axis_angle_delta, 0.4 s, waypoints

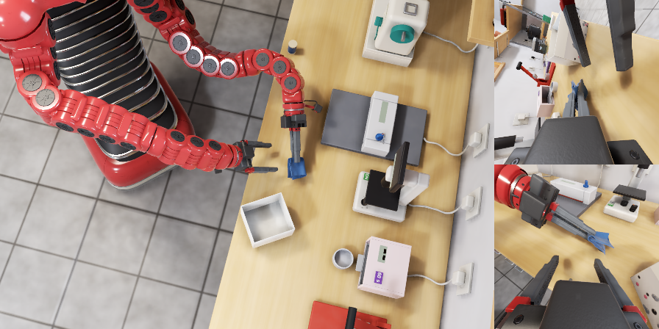R 654 286 46, 25 77 -59, 95 -31 0, 70. L 700 351 54, 80 -41 -43, -53 -16 -84, 4. Camera 1081 -95 1657, -26 18 -95, 52 86 2

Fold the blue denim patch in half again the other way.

right position: 0.0 0.0 0.0
left position: -4.3 1.3 -2.6; rotation: 0.99 0.03 -0.10 10.0; gripper: 0.0
